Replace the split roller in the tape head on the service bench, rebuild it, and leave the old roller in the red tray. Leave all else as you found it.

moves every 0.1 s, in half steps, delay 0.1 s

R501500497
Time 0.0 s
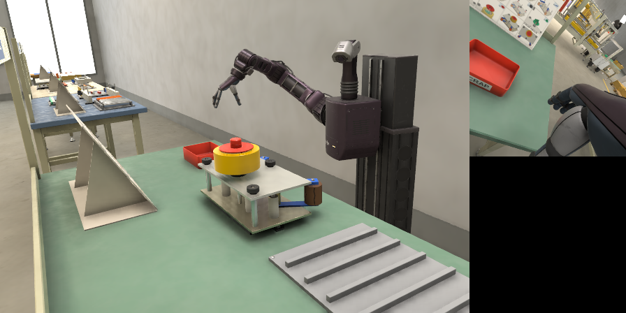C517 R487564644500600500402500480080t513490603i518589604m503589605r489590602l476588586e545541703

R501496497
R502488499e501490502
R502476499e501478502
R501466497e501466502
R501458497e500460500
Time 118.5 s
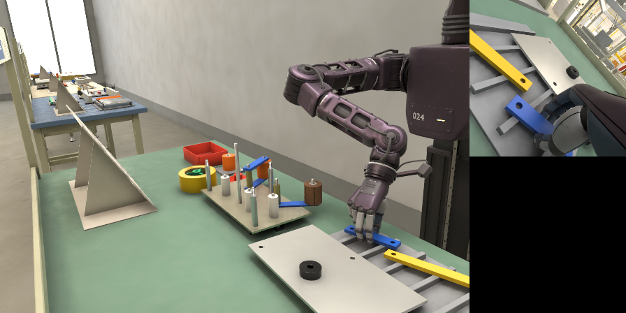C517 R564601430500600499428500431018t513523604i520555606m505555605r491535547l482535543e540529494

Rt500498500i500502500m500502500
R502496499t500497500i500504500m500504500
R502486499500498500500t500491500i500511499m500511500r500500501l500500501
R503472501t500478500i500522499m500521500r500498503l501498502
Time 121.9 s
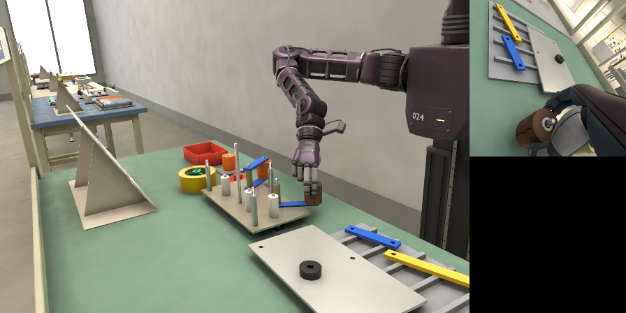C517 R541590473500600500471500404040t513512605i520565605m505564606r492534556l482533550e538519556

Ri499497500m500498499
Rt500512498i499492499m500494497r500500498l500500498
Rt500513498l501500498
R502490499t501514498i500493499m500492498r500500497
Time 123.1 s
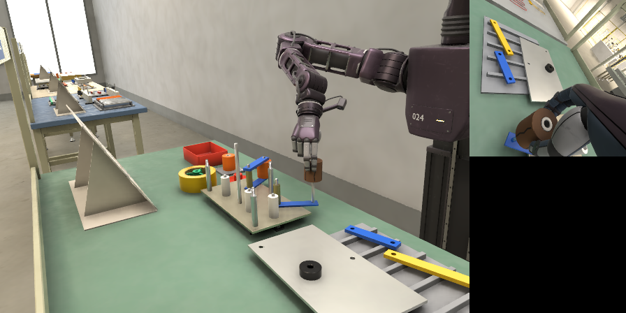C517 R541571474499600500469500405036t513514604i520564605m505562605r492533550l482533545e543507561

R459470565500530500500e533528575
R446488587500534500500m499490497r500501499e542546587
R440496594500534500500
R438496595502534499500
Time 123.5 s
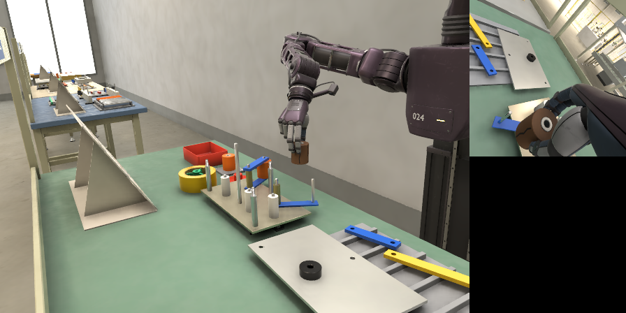C517 R532566488500600500449499414036t513514604i520564605m505562605r492534548l482534543e552513577

R439494592502534499500
R437494593503534501500t502521495r500501499l500501499
R437496593503534501500
R438500595501534502500
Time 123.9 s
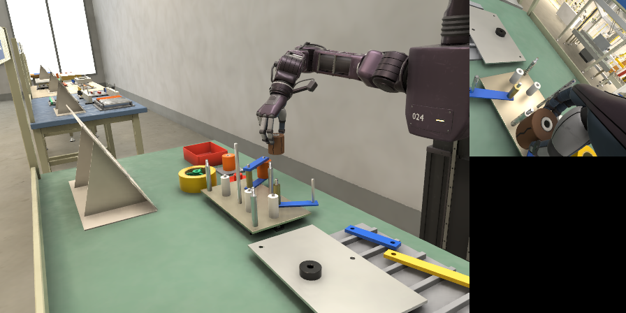C517 R519565508500600500430500429036t513514604i520564605m505562605r492535547l482535543e562522588

R438502595501534502500
R438504595503534501500
R438508595502536499500
R437512593503536501500
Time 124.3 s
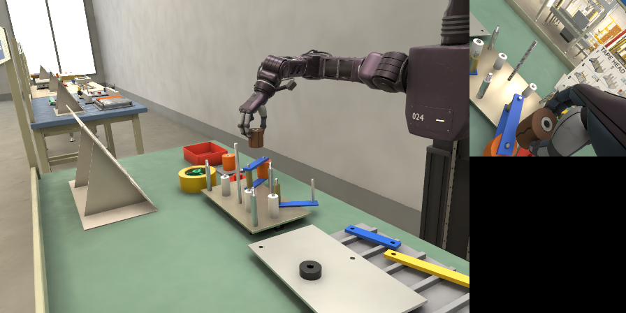C517 R506565528500600500415500448036t513514604i520564605m505562605r492535547l482535542e568528593

R437516593503534501500
R437518593501534502500
R439520592501536502500
R439524592503536501500
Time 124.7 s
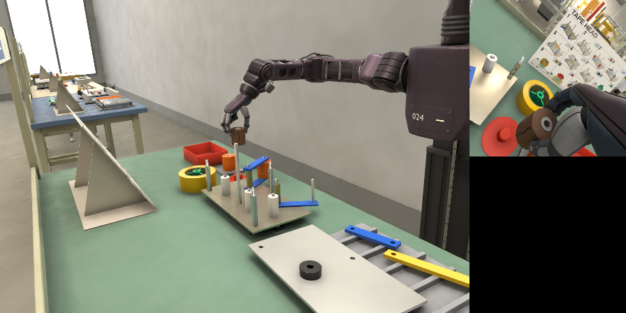C517 R493569548501600499404500471036t513514604i520564605m505562605r492535547l482535542e570530594

R438524590503534501500
R438526590503534501500
R438526590503534501500
R438526590503534501500
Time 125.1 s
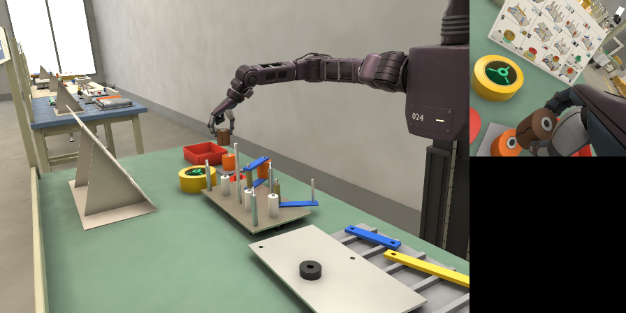C517 R481575568501600500400501495036t513514604i520564605m505562605r492535547l482535542e566528592

R441524585501532504500
R449520573501528504500
R463514555503522503500
R476508533503514501500
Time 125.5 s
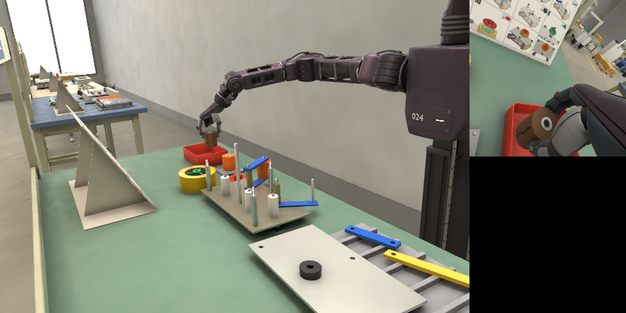C517 R469580585501600499401501517036t513514604i520564605m505562605r492535547l482535542e558527586

hold
R498498501
hold
hold
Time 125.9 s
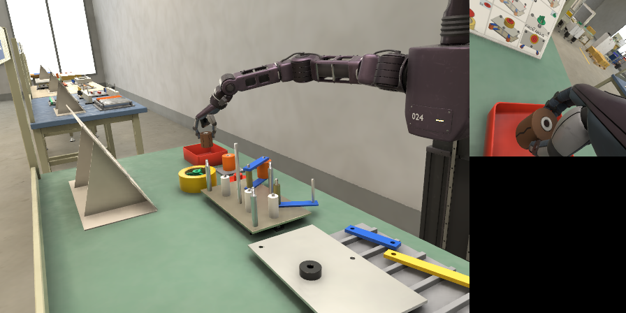C517 R467581588500600500402500521036t513514604i520564605m505562605r492535547l482535542e557526584

R504512499501500502500
R504528500499500503500
R505544502496500501500
R504548500
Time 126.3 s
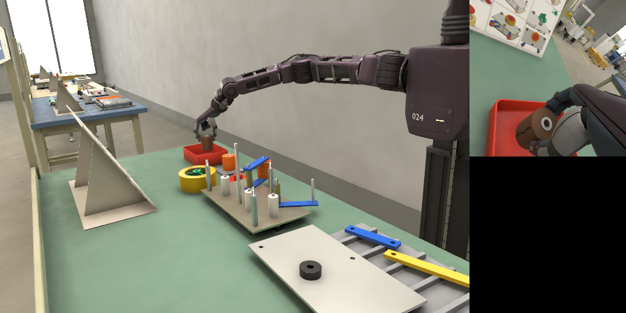C517 R467586589499600499402500521036t513514604i520564605m505562605r492535547l482535542e556528584

R504546499
R504538499
R503530497
R501522497
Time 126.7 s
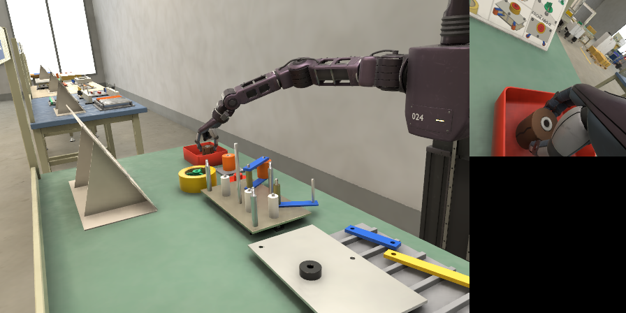C517 R467594589499600498402500521036t513514604i520564605m505562605r492535547l482535542e555530583

R502510499
R504502499
hold
hold
R504500499500500500500t500511498i499494499m500495499
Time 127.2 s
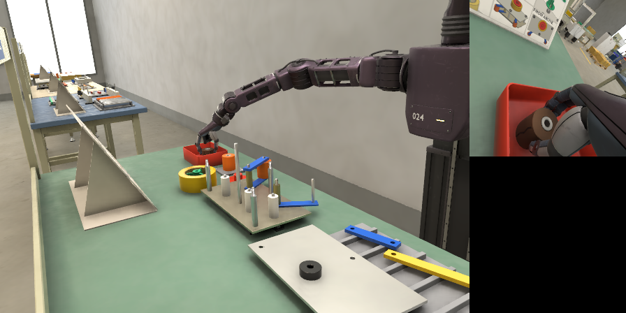C517 R467596589499600498402499521037t513514604i520564605m505562605r492535547l482535542e554531582

Rt500499500i500499500m500499500
R503498497t500498500i500502500m500502500
R503496497t500496500i500504500m500504500
R504484499500498500500t500491500i500511500m500511500r500500501l500500501
R503468497500494500500t500487500i500514500m500516500r500498503l500498504
R509460490500484500500t500490500i500510500m500512500r500499505l500499503
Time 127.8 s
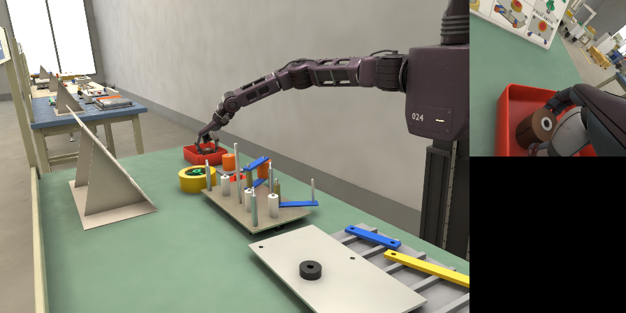C517 R467595589499600498402500520051t513507605i520572606m505570605r492535548l482535543e555530583

R515460479500474500500t500495500l501499505
R526472467503468501500t500499500r500500502
R535482452503466501500m501500500r500500502l501499503
R541490446500464500500l500499502
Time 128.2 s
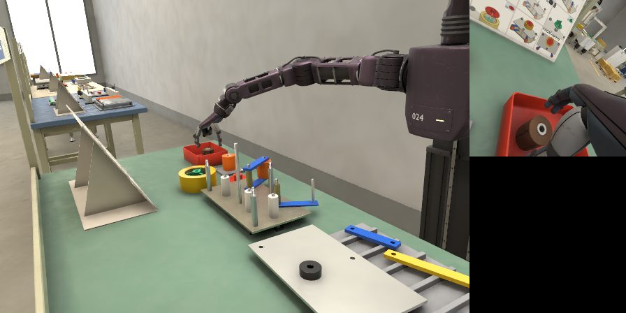C517 R471588584499600499400499501067t513499604i520579605m505579605r492534552l482533548e561529588

R544492442500464500500r500500502
R543492440500464500500l500500501
R542492441502464499500r500500502
R540494444501464497500
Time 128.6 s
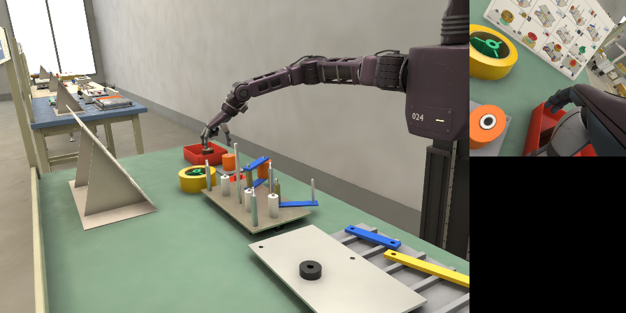C517 R479586572499600500403499475067t513500605i520579605m506579605r492534554l482533550e567530593

R537494447499466498500
R530496461499474498500
R521496471500482500500
R511496485
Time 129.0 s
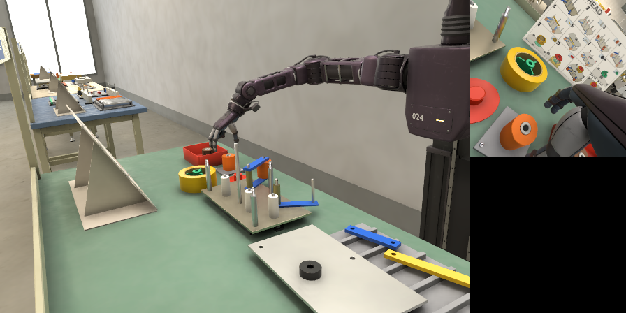C517 R486585563499600501411500455067t513500605i520579605m506579605r492534555l482533550e569530594

R506498493
hold
hold
hold
R499512498499500498500
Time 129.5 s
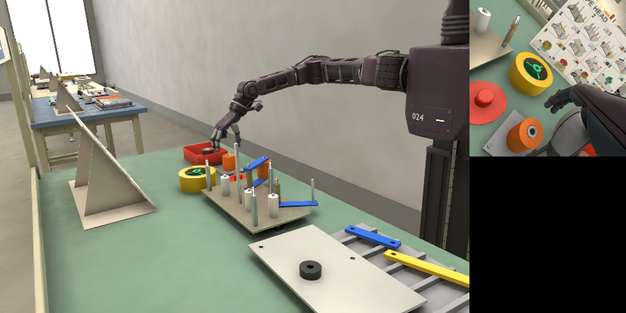C517 R487585562499600500412499453067t513500605i520579605m506579605r492534555l482533550e570530594

R499524496
R499534498
R501536497
R501534497
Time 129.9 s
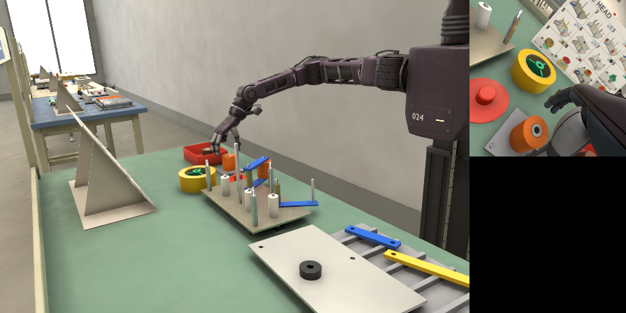C517 R487591562500600500412500453067t513500605i520579605m506579605r492534555l482533550e568531593

R501524497
R502514499
hold
hold
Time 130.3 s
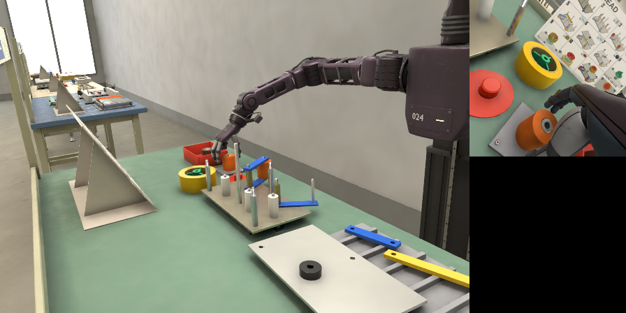C517 R486595561500600500412500453067t513500605i520579605m506579605r492534555l482533550e567531593

hold
Rt500505500i500496500m500495500
hold
Rt500505500i500496500m500495500
Rt500505500i500496500m500495500
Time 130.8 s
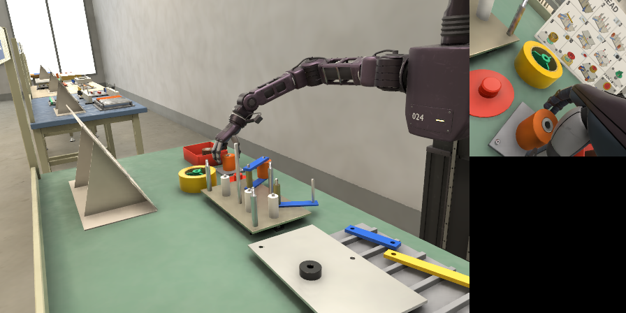C517 R487595561500600500412500453058t513504605i520575605m506574605r492534555l482533550e567531593

Rt500505500i500496500m500495500
Rt500504500i500496500m500495500
Rt500504500i500495500m500495500
Rt500504500i500495500m500495500
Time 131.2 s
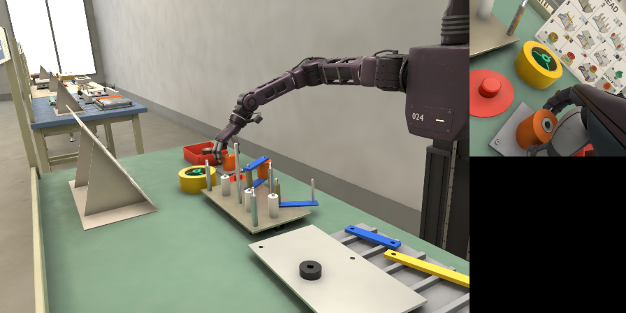C517 R487595561500600500412500453048t513509605i520571605m506569605r492534555l482533550e567531593

Rt500504500i500495500m500495500
Rt500504500i500495500m500495500
Rt500504500i500495500m500495500
Rt500499500i500494500m499500500
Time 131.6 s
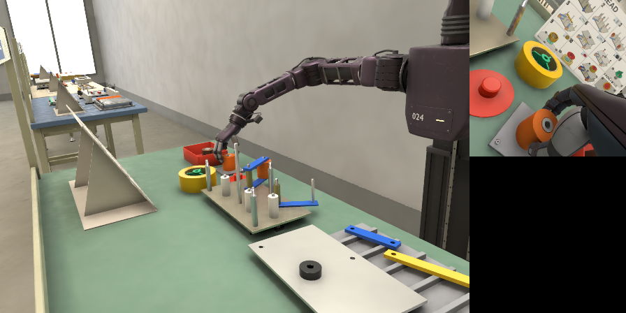C517 R486595561500600500412500453040t513512605i520565606m506563606r492534555l482533550e567531593

R501492497t500508499i499496499m500497499r500500499
R501480497t501517497i499493499m500493498r500500497l500500498
R503466497499498498500t501518497i499494499l501500498
R505456496500494500500i499493499m500493498
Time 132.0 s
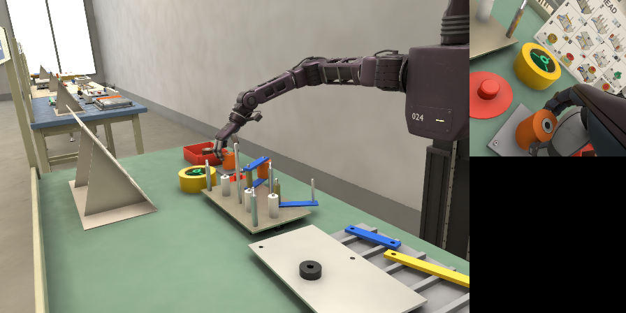C517 R487592561501600500412500453037t513513604i520564606m505563605r492534553l482533549e568531593

R511444485500488500500t501518496i499490498m500491497r500500498l501500498
R521428466500482500500t502520496i499489498m499489497r500500498
R534428444500478500500t502522495i499488498m499488497r500500498l500500498
R548440424500478500500t502523495r500500498l500500498
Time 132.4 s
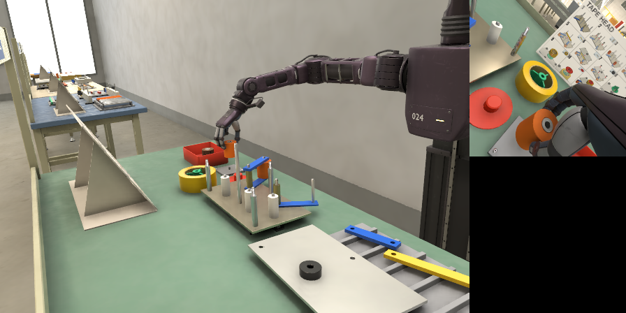C517 R490579555500600500418500443036t513513604i521563605m505562605r492534551l483533547e570530594

R556454412500478500500r499500498
R558462407500478500500r499500498l500500498
R559472404499478498500
R561478402499476498500
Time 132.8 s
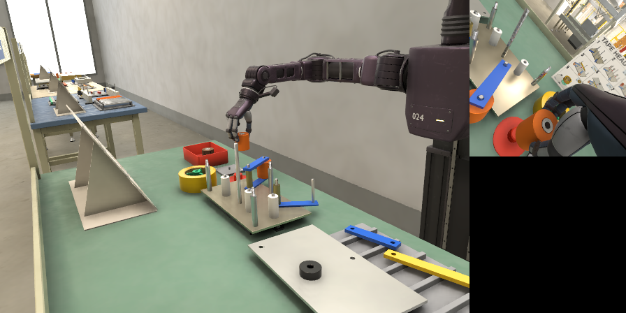C517 R500571539500600500426500432036t513513604i521563606m504562605r492534549l482533545e571529595

R561484402499476498500t502524494r500501499l500501499
R561490402499478498500
R561496403500478500500
R561500403498478501500
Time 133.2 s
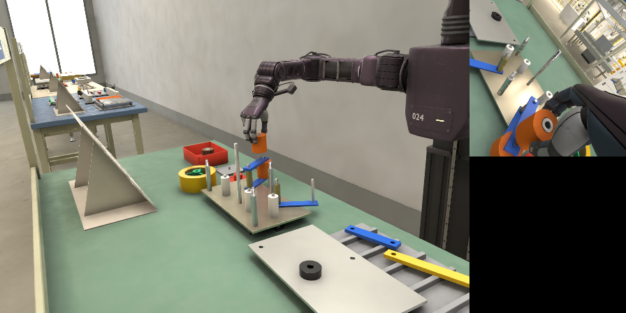C517 R514569516500600501440501420036t513514604i521563606m504562605r492534548l482534543e564528591

R562502401497478499500
R561502402499478498500i498488497r500501499l500501499e452482454
R561504402500478500500e447478446
R561502403500478500500e446478439
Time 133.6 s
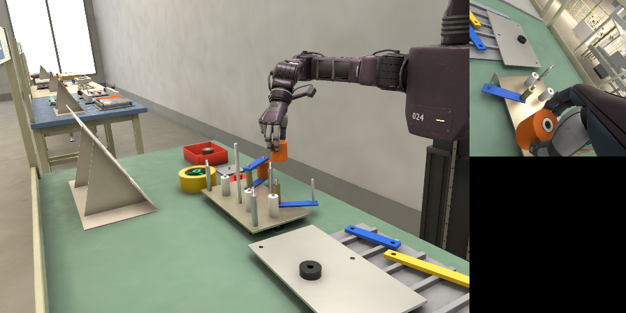C517 R527569496500600500454500411036t513514604i521563605m504562605r492535547l482535543e554525581

R562502405499478498500e447486435
R560502406497478499500e449486423
R551502420498482501500
R539502440500486500500
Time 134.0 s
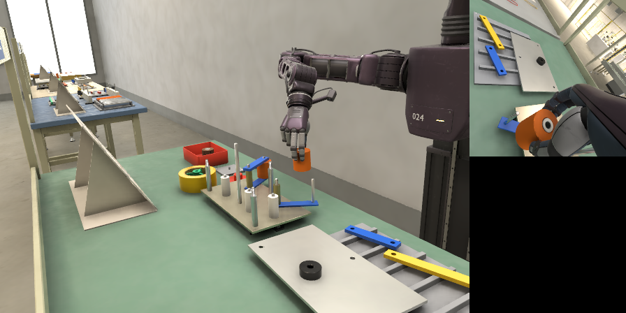C517 R538570477500600500467500405036t513514604i521563605m504562605r492535547l482535543e543521566

R525500465500492500500
R511500485
hold
hold
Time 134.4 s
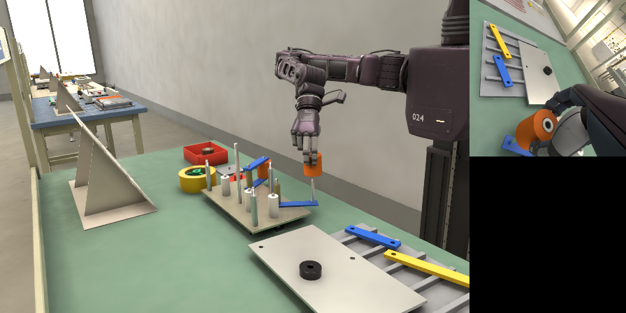C517 R541570473500600500471500404036t513514604i521563605m504562605r492535547l482535543e541521562

hold
R502500499499500503500
R504506500500500504500
R504510500500500506500
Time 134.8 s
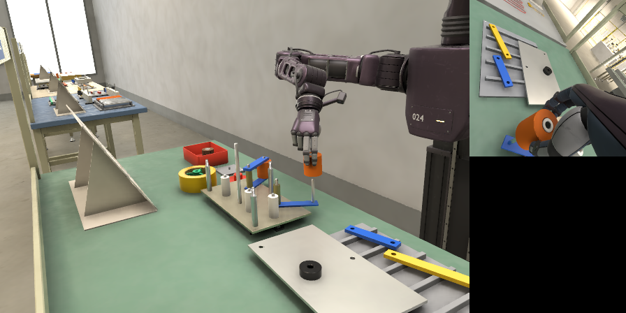C517 R541571473499600500471499404036t513514604i521563605m504562605r492535547l482535543e541522562

R504510499500500504500
R504508499
R502508499
R502508499
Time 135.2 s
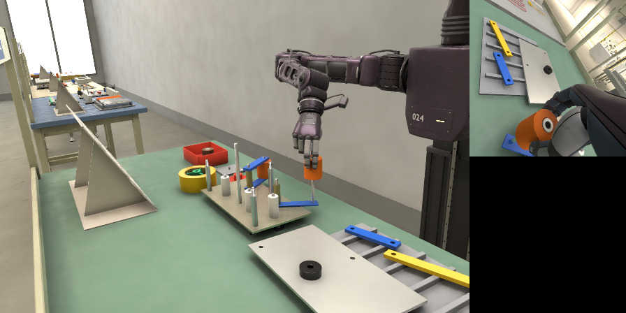C517 R542573473497600499471499404036t513514604i521563605m504562605r492535547l482535543e540523562

R502510499
R502510499
R502510499
R501508497
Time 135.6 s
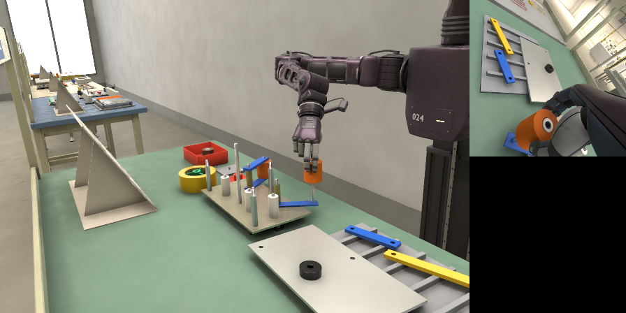C517 R542575473497600499471499404036t513514604i521563605m504562605r492535547l482535543e540524562

hold
hold
hold
R504512499
R502526499
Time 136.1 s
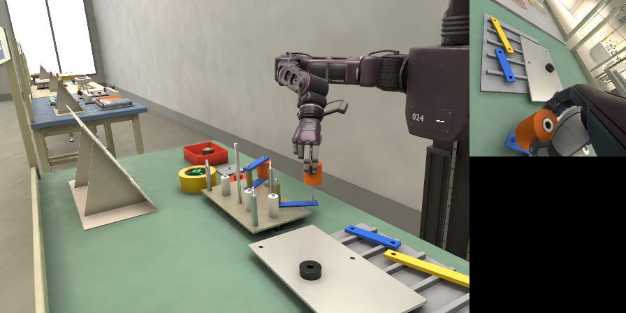C517 R541576473497600499471499404036t513514604i521563605m504562605r492535547l482535543e540525562

R502538499
R502542499
R504540499
R502534499
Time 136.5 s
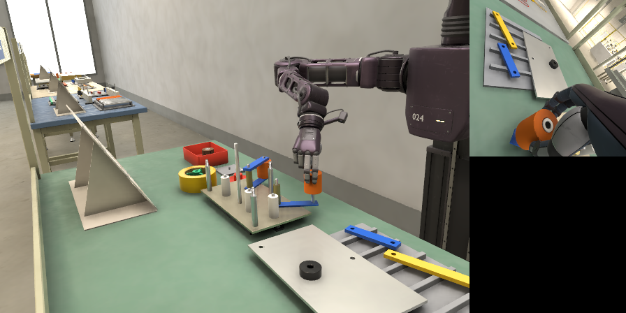C517 R541583473497600499471499404036t513514604i521563605m504562605r492535547l482535543e540528561

R502526499
R502520499i497487498m501488496r500501500
hold
R502502499
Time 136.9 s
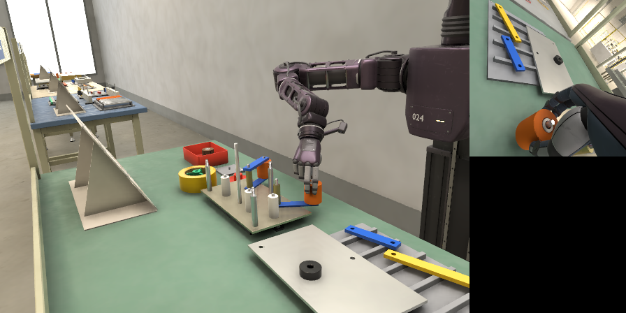C517 R541589473497600499471499404036t513514604i520563605m504562605r492535547l482535543e540532561

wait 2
Rt501512498i499493499m500494498
R502500499t500499500i501500500m500499500
Rt500498500i500502500m500502500
R502496499t500496500i500504500m500504500
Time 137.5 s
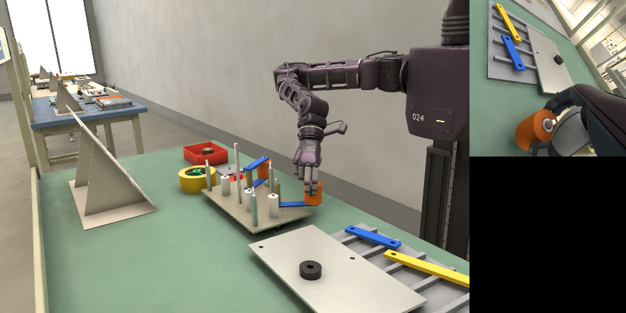C517 R541589473497600499471498404040t513511604i520565606m505563606r492536547l482535543e540532561

R504482499t500491500i499510500m500511500r500500501l500500501e499482498
R505466496500504500500t500487500i500514500m500517500r500500503l501499504
R509452484500512500500t500491500i500510500m500512500r500499503l500499503
R517448468500522500500r500498505l501498503
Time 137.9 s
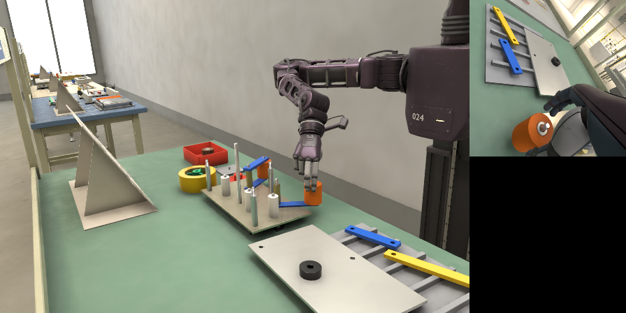C517 R542583472497600499467498406065t512500605i520578606m505578606r492536550l482534545e539528559

R530470444499528498500i500501499r500499503l500499504
R541500424501528497500r500500503
R548520413501526497500r500500502e472514372
R549526410500526500500l500500501e483500363
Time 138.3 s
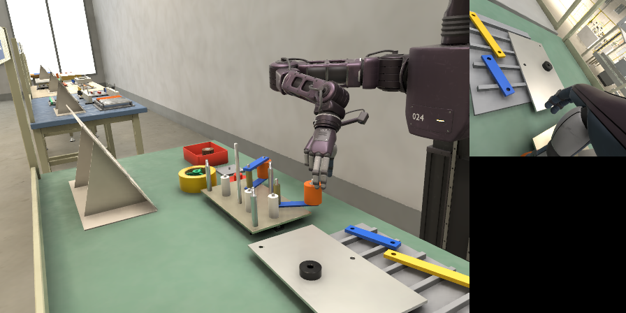C517 R549581458499600500449500414067t512499604i520579605m505579606r492535553l482533549e533528539

R550528412498524501500r500500501e497478360
R548526413497524499500r500500501e514468358
R546524418499524498500e526468363
R542524426500522500500r500499501e533474380
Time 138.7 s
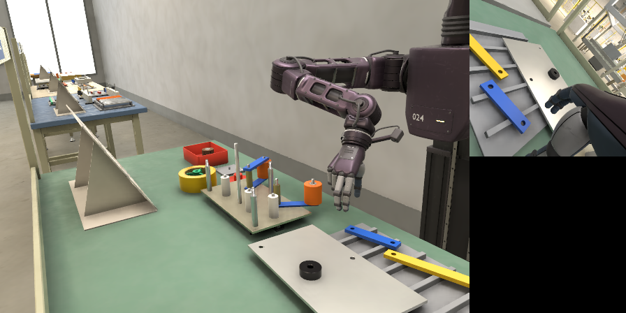C517 R558587442500600500437500423067t512499604i520579605m505579606r492534555l482533550e533525517

R533520442498516501500e533476408
R523512461498510501500e526480441
R514506480500506500500e517488466
hold
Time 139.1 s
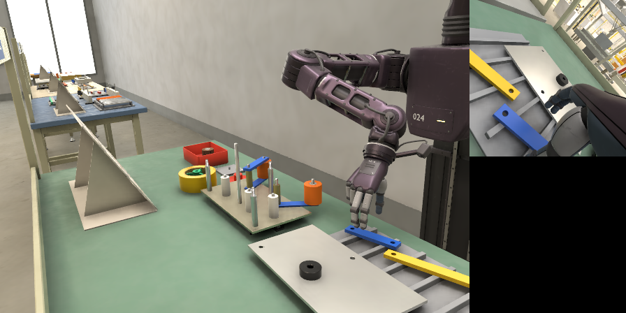C517 R564590431500600500429500430067t512499604i520579605m505579606r492534555l482533550e540519495

hold
hold
hold
hold
R502510499499502498500t500506500i500494500m500495499
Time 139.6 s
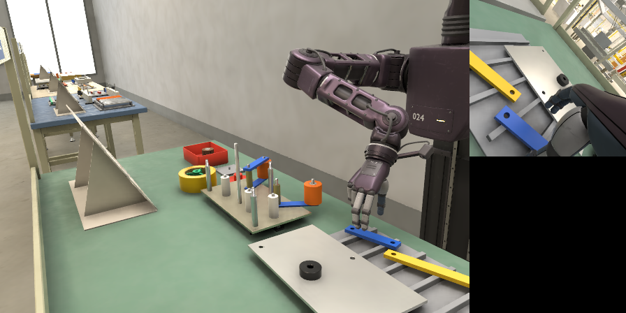C517 R564591431500600500428500430067t512499604i520579605m505579606r492534555l482533550e540519495

R502524499t500512500m500489499
R502534499500502500500i500494500m500490500
R504536500t500504500i500494500m500495500
R504534500t500501500i500497500
